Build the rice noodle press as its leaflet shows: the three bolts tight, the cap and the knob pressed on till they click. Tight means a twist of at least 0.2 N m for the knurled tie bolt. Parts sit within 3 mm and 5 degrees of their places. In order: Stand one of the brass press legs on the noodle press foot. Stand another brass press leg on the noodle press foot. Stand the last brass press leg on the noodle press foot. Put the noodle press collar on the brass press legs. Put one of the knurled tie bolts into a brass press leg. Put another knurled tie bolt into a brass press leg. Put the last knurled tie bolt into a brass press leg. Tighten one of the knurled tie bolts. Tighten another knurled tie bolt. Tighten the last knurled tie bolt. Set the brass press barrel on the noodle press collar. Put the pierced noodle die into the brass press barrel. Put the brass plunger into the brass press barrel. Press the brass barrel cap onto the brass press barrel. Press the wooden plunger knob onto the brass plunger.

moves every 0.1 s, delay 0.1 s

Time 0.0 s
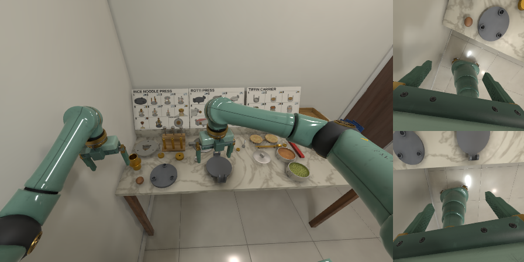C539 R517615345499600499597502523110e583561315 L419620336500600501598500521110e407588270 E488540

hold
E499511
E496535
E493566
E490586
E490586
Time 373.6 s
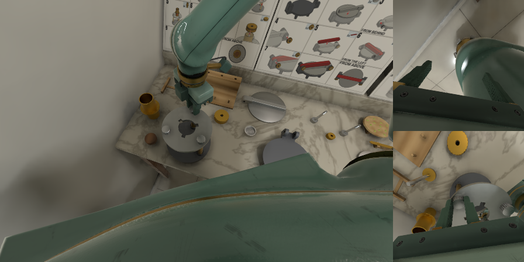C563 R498599317497600501559502420038e550494316 L441725229500600501597500526110e433607193 E485564

R500500500
hold
hold
hold
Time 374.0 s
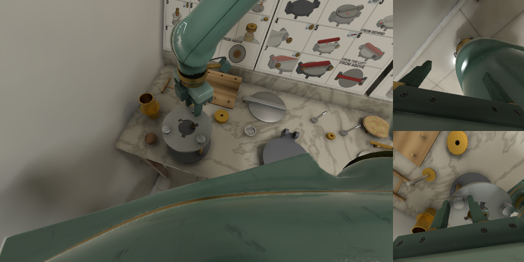C563 R498599317497600501559502420038e550494316 L441725229500600501597500526110e433607193 E485564

hold
R500499499500484500500
R500499499501460500500
R500500500501444500500
R501500500501439500500
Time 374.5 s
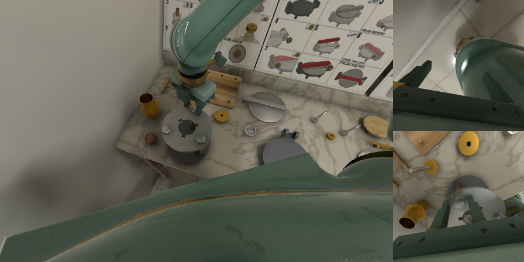C563 R498599317497600500584503446038e553496318 L441725229500600501597500526110e433607193 E485564

R500500500500438500500
R500500500500438500500
R500500500501439500500
R500500500501438501500
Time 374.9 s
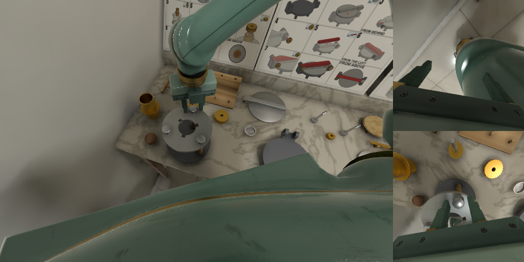C563 R497599317498600498595503532038e559505322 L441725229500600501597500526110e433607193 E485564

R499500499501438500500
R499500500501438500500
R500500500501438500500
R501500500501438500500
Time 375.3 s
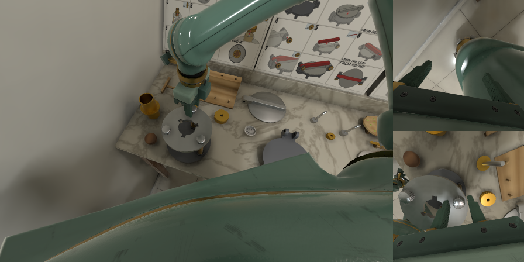C563 R497599317499600498534503594038e563514325 L441725229500600501597500526110e433607193 E485564

R501500499501438500500
R500500499501438500500
R500500499501453500500
R500500500500478500500
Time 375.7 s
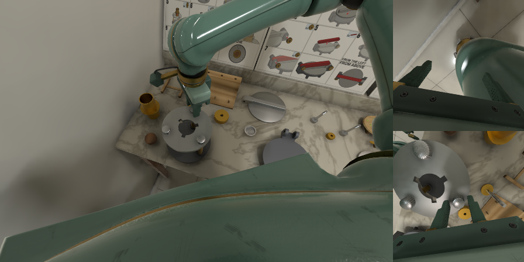C563 R497599317501600499444501583038e566523326 L441725229500600501597500526110e433607193 E485564

hold
hold
hold
R500499499500500500492
hold
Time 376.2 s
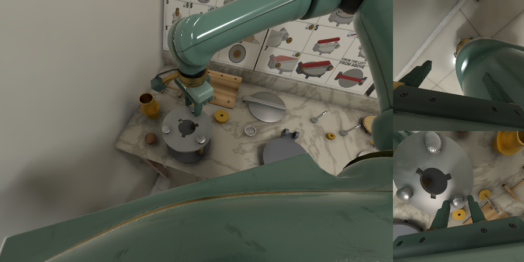C563 R497599317501600499440501580038e567523326 L441725229500600501597500526110e433607193 E485564

R500500500500500500492
R500500500500501500492
R500500500500501500492
hold
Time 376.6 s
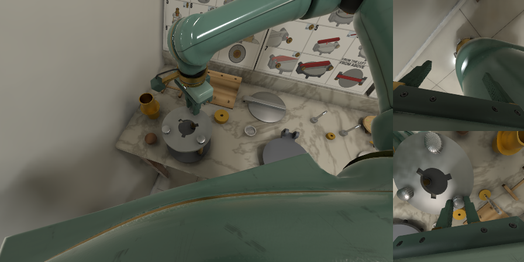C563 R496599317501600499441502580024e566523326 L441725229500600501597500526110e433607193 E485564

R500500500500500500492
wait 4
R500500500500503500500
R500500500500518500500
R500500500500533500500
R500500500500540500500
